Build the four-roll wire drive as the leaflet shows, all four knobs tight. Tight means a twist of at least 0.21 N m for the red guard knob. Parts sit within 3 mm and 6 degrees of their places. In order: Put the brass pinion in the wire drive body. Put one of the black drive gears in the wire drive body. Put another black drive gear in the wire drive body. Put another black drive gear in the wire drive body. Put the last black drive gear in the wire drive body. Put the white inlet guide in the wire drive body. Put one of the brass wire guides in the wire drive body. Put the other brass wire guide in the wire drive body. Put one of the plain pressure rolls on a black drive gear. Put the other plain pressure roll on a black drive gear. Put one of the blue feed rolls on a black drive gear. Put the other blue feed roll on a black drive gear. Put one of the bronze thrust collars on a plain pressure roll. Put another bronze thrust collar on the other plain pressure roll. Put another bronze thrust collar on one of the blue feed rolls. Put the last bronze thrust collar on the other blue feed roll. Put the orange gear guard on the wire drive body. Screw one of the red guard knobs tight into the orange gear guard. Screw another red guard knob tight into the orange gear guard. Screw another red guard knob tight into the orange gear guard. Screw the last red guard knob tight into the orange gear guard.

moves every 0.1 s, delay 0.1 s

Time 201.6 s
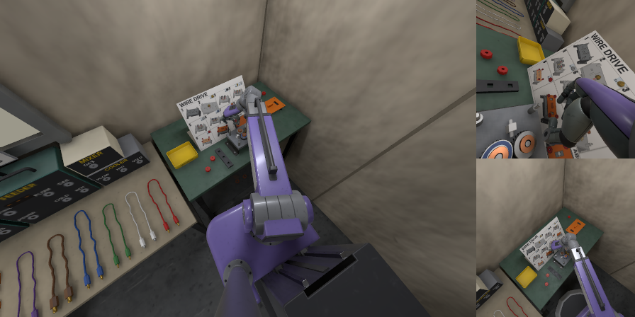C559 R489671415501600501401501514015t517524604i517572605m506536586r491531578l482532570e519619390

B506459500
B508451501
B509443501
B510438500
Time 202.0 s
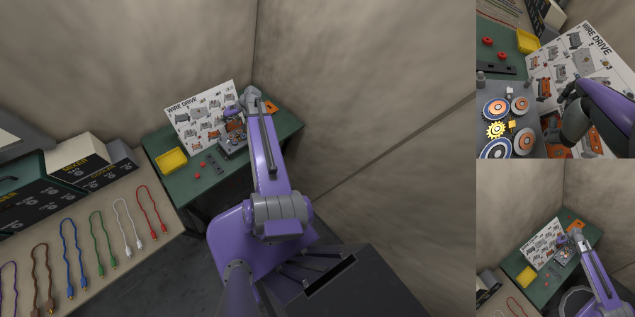C559 R488671415501600500401501514015t517524604i517572605m506536586r491531578l482532570e518619390

B511433500
B511432501
B511432501
B510434500
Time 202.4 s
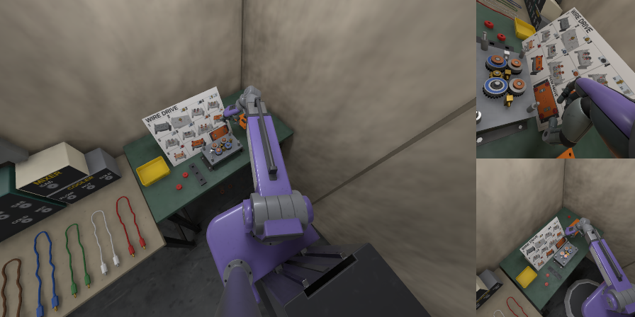C559 R488671415500600500401500514015t517524604i517572605m506536586r491531578l482532570e518619389

R500499499 B510438500
B509445501
B508452501
B506461500
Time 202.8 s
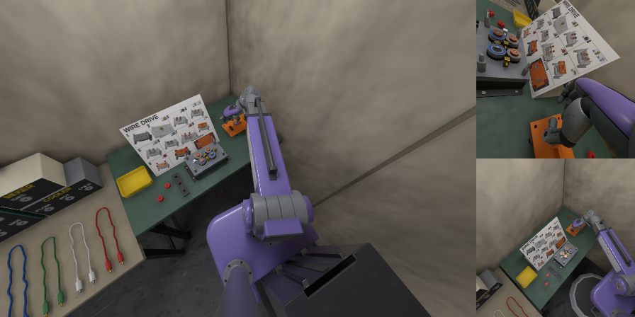C559 R488671415500600500401500514015t517524604i517572605m506536586r491531578l482532570e516619388

B504471500
B502482500
hold
hold
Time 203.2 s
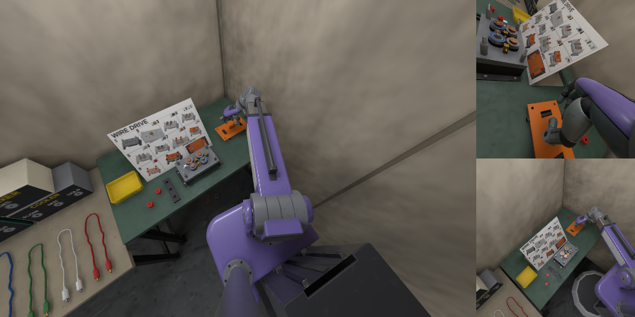C559 R488671415500600500401500514015t517524604i517572605m506536586r491531578l482532570e517619389

hold
hold
R499500501
R490501504500499500500
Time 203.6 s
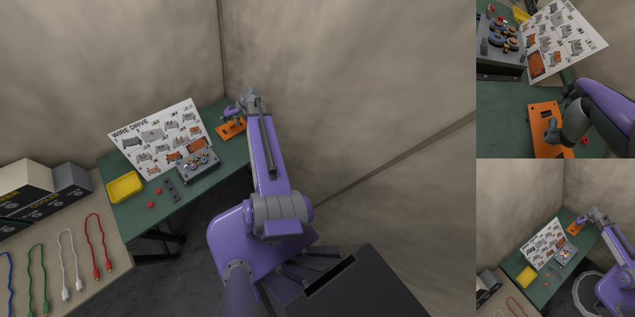C559 R488671415501600500401500514015t517524604i517572605m506536586r491531578l482532570e518619390

R478503510500498501500
R462507520500496501500
R449511528500494500500
R441515533500493500500
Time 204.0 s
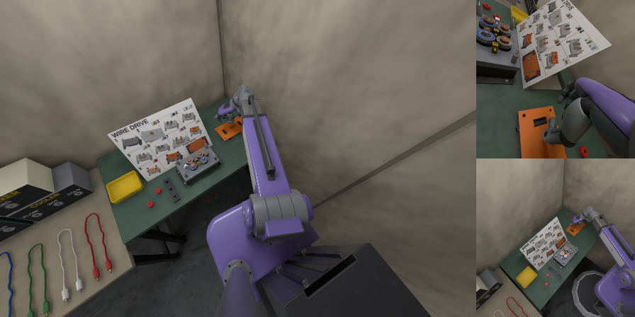C559 R475674422500600500400500509015t517524604i517572605m506536586r491531578l482532570e507622398

R439519534500493500500
R439522534500493501500
R439526534501493501500
R440528533501494501500
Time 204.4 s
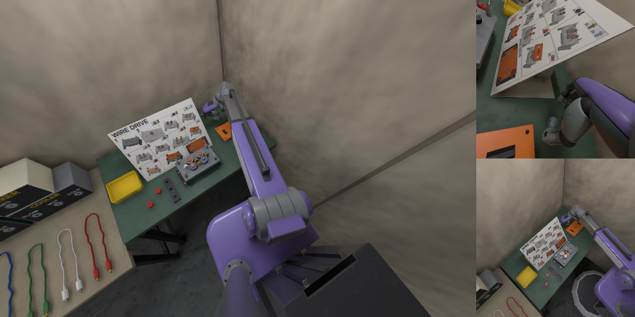C559 R448684437501600500400501498015t517524604i517572605m506536586r491531578l482532570e486629415

R442529532501494501500
R447527529501494501500
R454525526501495501500
R467521518501496501500
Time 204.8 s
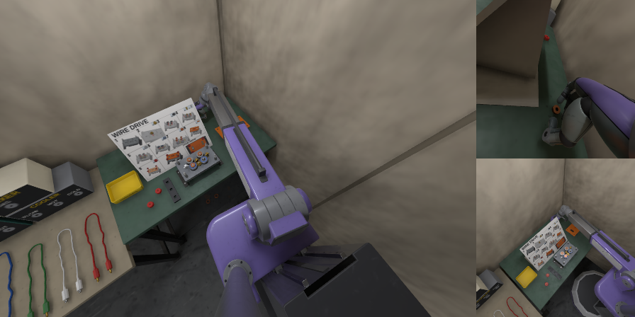C559 R430694447501600500400501491015t517524604i517572605m506536586r491531578l482532570e466639430

R480518511
R492510505501499501500
R498504502
hold
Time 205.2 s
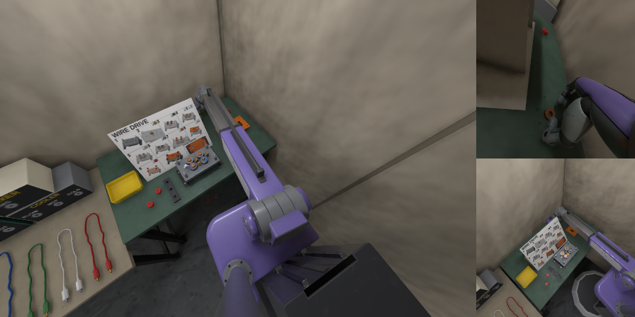C559 R424699450500600500401500489015t517524604i517572605m506536586r491531578l482532570e461644434

hold
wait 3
R502498499
hold
hold
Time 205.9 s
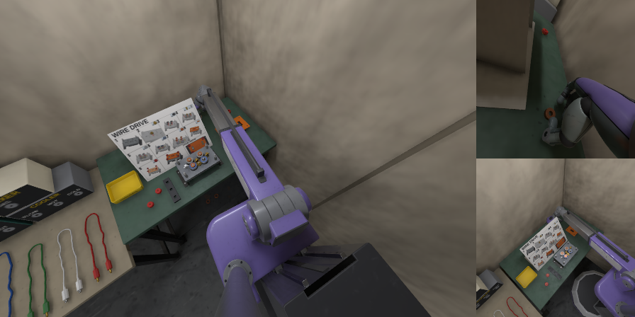C559 R424699450500600500401500489015t517524604i517572605m506536586r491531578l482532570e462644434

R501499500
hold
R501500500
R501505500
R502511500
R502513500
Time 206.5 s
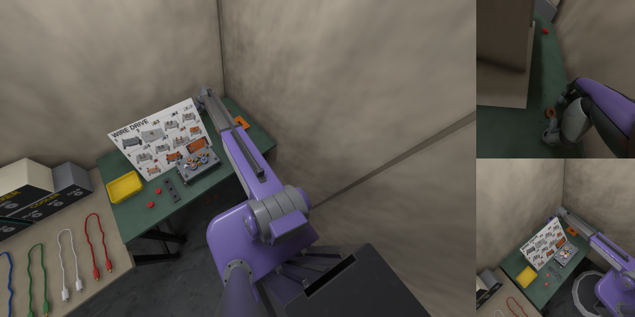C559 R425701450500600500401500489015t517524604i517572605m506536586r491531578l482532570e462646434

R501511499
R501506499500500500500
hold
hold
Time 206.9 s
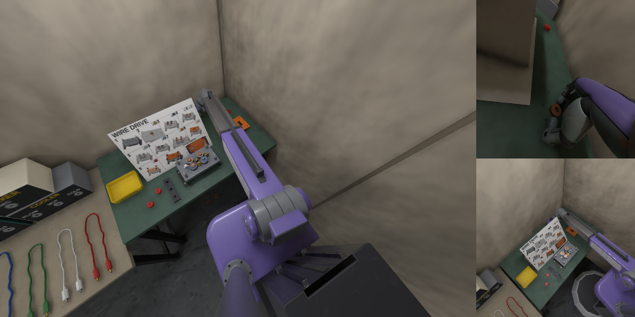C559 R425704450500600500401500489015t517524604i517571605m506536586r491531578l482532570e462649434

Rt500504500i500497500
Rt501505500i501495500
hold
Ri500496500
Rt500502500i500496500
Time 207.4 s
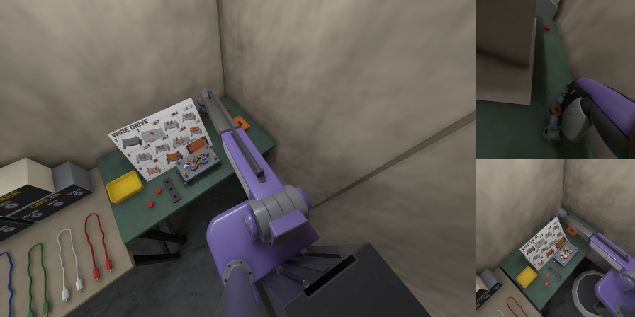C559 R425704450500600500401500489008t518529604i518567605m506536586r491531578l482532570e462649434

Ri500496500
Rt500499500i500500501
Rt500501499i500498499m500500499r500500498l501500500
Rt501504498i501496498m500498496r500499496l501500497
Rt500505498i501494498l502499496
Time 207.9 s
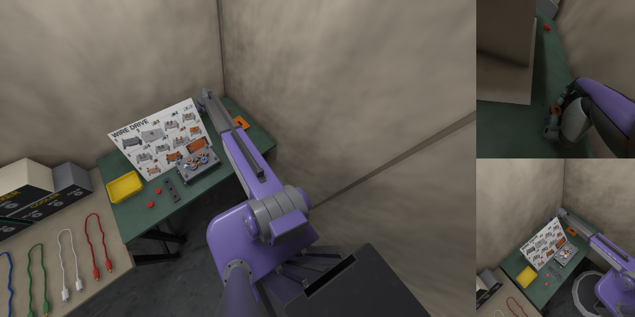C559 R425704450500600500401500489006t518530604i518565604m506536585r492531577l482532569e462649434

Ri501495498m500498496r500499496l502499496
Rt500506498i501494498m500498496r500499496l502499496
Ri501494498m500499496r500499496l501499496
Rm500499496r500499496l501499496
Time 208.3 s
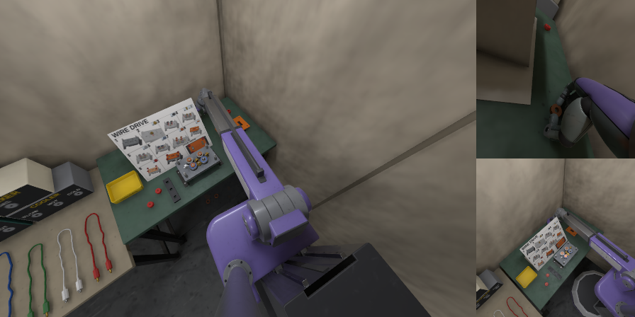C559 R425704450500600500401500489003t518530604i518564604m506533580r492530573l484531564e462649434

Rm501499496r500499496l501500497
R501498500m501499496r500499496l501500497
R503491499m500499496r500499496l500500498
R509482498500501500500i501493497m500499496r500499496l500500498
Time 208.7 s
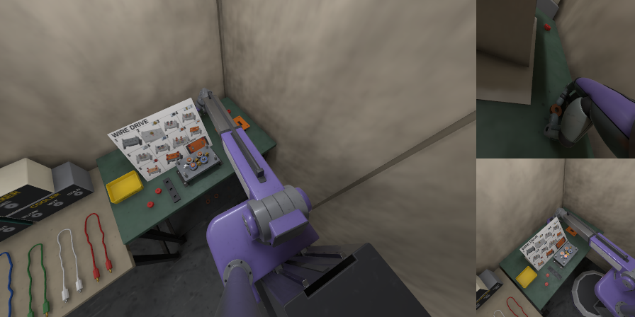C559 R425704450500600500401500489003t518531604i518564604m507532575r492529569l484530560e462648434

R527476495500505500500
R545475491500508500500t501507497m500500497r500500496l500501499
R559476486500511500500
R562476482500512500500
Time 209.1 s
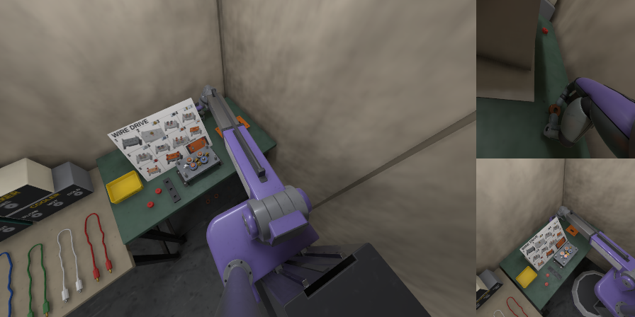C559 R437696448500600500400500496002t518531605i518563604m507531571r492528566l483530557e476640428

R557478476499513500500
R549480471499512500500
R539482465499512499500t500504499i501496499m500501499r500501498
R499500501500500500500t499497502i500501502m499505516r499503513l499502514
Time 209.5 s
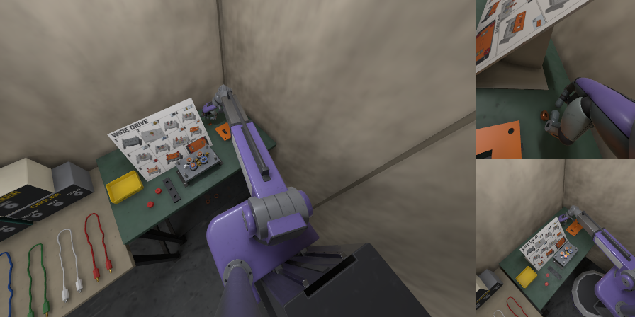C559 R457687438499600500401499513000t519537602i519557602m507532570r492528565l483531557e494633412

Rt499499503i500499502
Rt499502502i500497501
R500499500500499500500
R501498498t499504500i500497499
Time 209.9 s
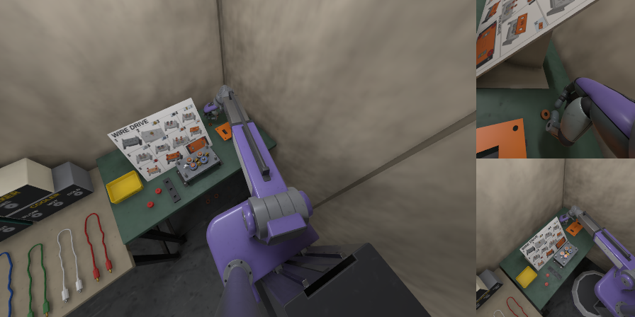C559 R455689440499600500401499511000t518538604i520555603m506536586r491531578l482532570e490635417

R500499499t500501500i500503501
R497507501500501500500t500496499i499506501
R494517503500502500500t500492500i498509502
R492524504501503499500t500490501i498510501
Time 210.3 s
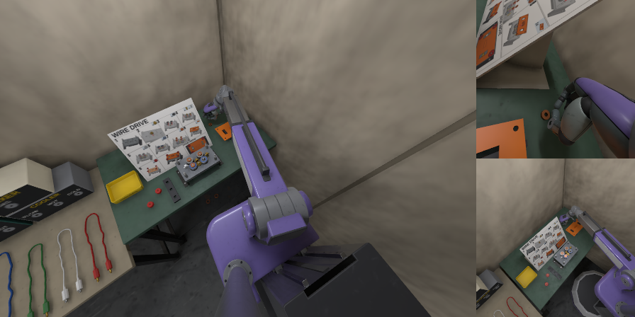C559 R454691441499600500401499512000t517536604i519560604m506537586r491531578l482532570e489637418

R494525504501503499500t500489500i499511501
R497517502t500491501i499508501
R499508500i499505500
Rt500498500
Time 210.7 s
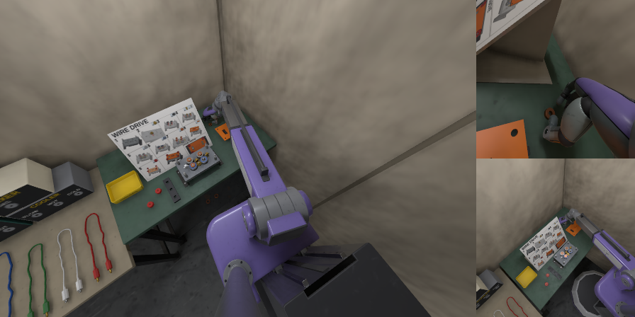C559 R452699442500600500401500515013t517525605i518570605m506537586r491531578l482532570e487643418

hold
hold
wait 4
R501505500500500501500
R501511501499500501500
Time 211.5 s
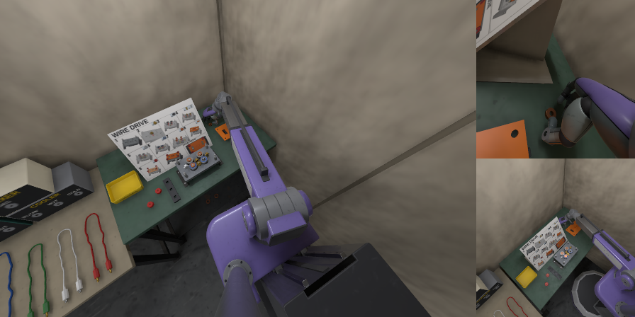C559 R452699442500600500401500515015t518524604i517571605m506537586r491531578l482532570e487644418

R501514501
R501512500
R501507500
hold
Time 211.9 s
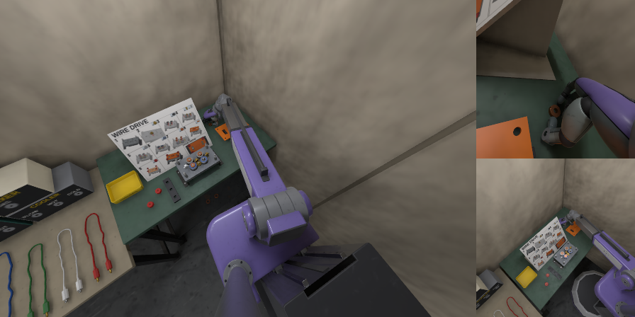C559 R452704442499600499401499515015t518524604i517571605m506537586r491531578l482532570e487648419

hold
Rt500502500i500499501
Rt500505500i500496501
hold
Ri501495500
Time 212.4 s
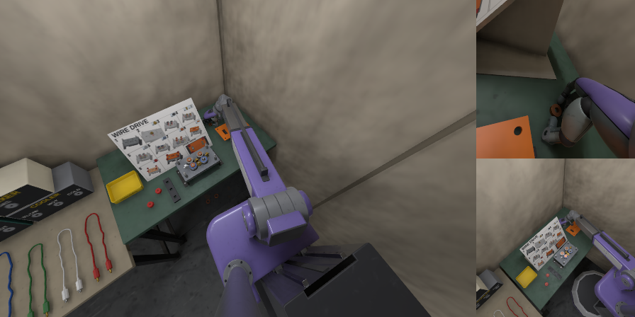C559 R452704443499600500401499515009t518528604i517569605m506536586r491531578l482532570e487648419

R501500499t500502500i501495500
Ri501495500
Rt500499500i499500500
Rt500500499i500498499r500500499l501500500
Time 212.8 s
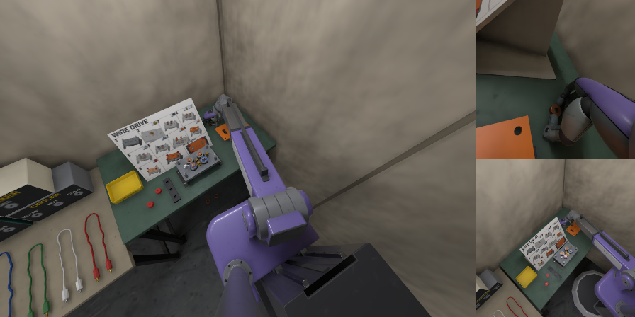C559 R452704443499600500401499515007t517529605i518565605m506536586r491531578l482532570e487648419

Rt500503498i500496498m500498496r500499496l501499497
Rt500505497i501494497l502499496
Ri501495498m500498496r500499496l502499496
Rt501507498i501494498m500498496r500499496l502499496
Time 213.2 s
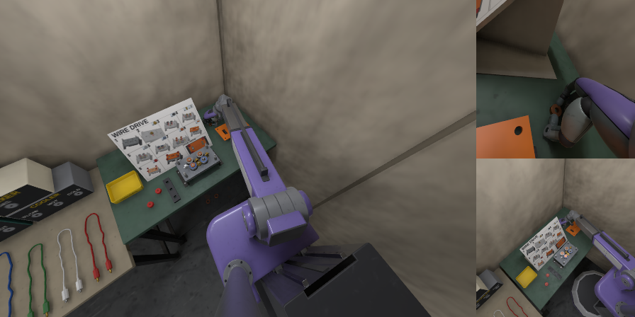C559 R452704442499600500401500515004t518530604i518564604m506534582r491530575l483531566e487648419

Rm500499496r500499496l501499496
Rm501499496r500499496l501499496
Ri501493497m501499496r500499496l501500496
Rm500499496r500499496
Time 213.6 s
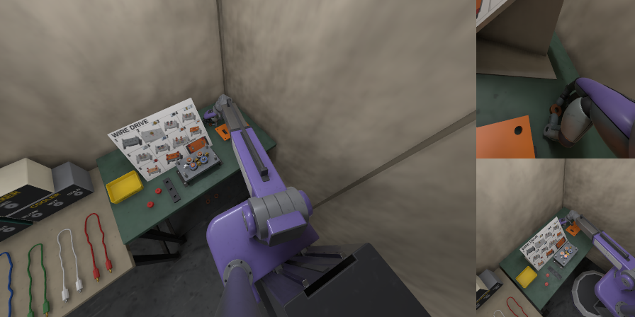C559 R452704442500600500401500515003t518530604i518564605m507533577r492529570l484530560e487648419

R502494500500501500500m500499496r500499496l500500498
R504484502501502500500m500499496r500499496l500500498
R508476504501504500500
R512475507500505500500t500507496m500500497r500500496l500501499
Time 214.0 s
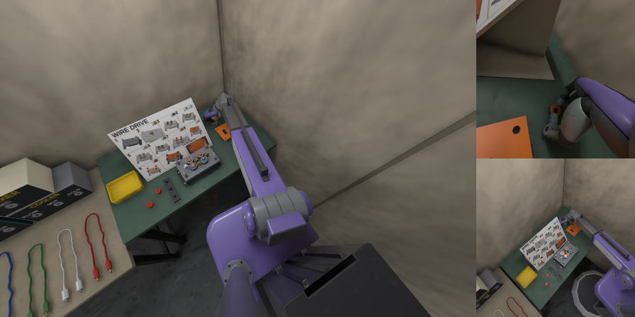C559 R453699443500600500401500517002t518530605i518562604m507532573r492528567l484530558e488644418

R512482506500505500500
R507490504
hold
hold
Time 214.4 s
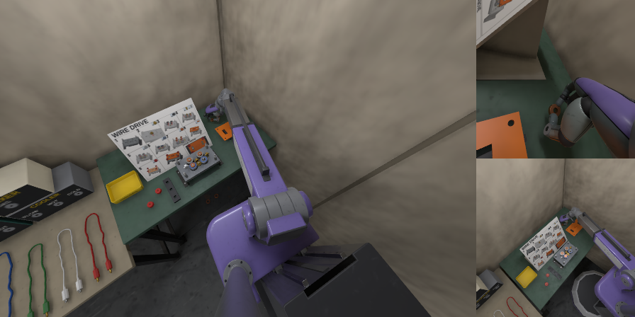C559 R456695445500600500402500521002t518531605i518563604m507532571r492528565l483531557e491640419

R501499499
B499500500
B492501500
B479502500
B464503500
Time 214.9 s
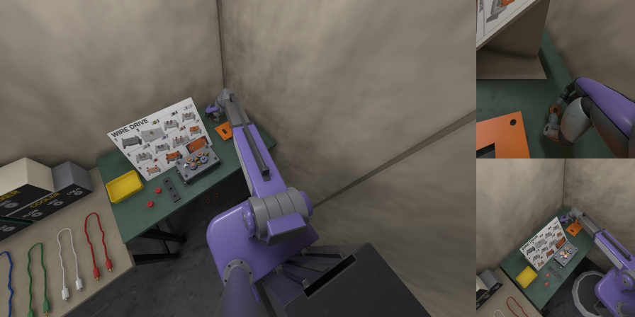C559 R457695444500600500402500521002t518531605i518563604m507532571r492528565l483531557e492640417

B452504499
B444506499
B441506500
B441506500
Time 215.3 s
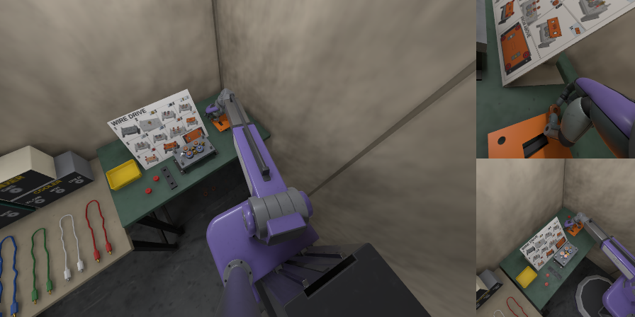C559 R457695445500600500402500521002t518531605i518563604m507532571r492528565l483531557e491640418

B447505499
B458504499
B471502500
B487501500
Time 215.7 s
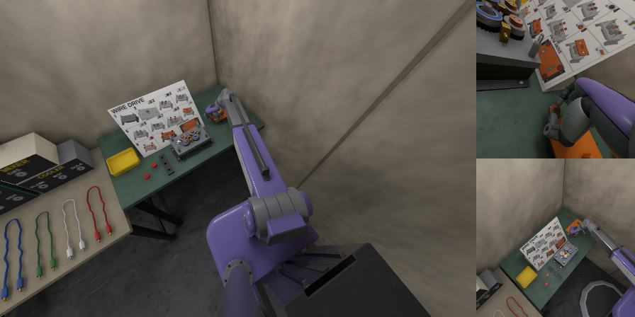C559 R456694446500600501402499521002t518531605i518563604m507532571r492528565l483531557e490640420

hold
hold
hold
hold
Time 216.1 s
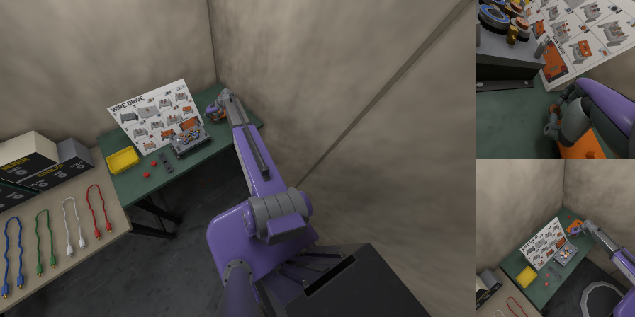C559 R456695445500600500402500521002t518531605i518563604m507532571r492528565l483531557e491640419

R497492492
R492484485500501499500t499507495i501495499m500500499r500501498
R487472474499503497500
R484463466498504495500
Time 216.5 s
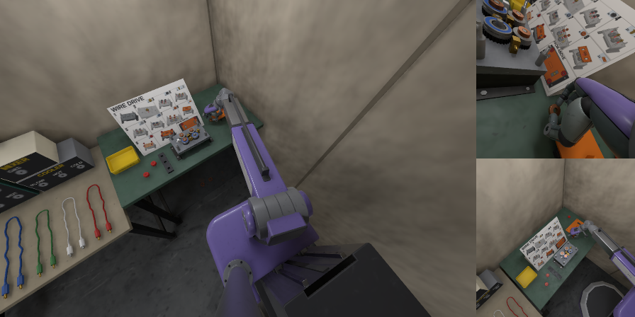C559 R454690440501600500403501523002t518531605i518563605m507532570r492529564l483531556e488635413

R481457459497505494500
R479456455497506494500
R476465449497507494500
R475478446498507493500
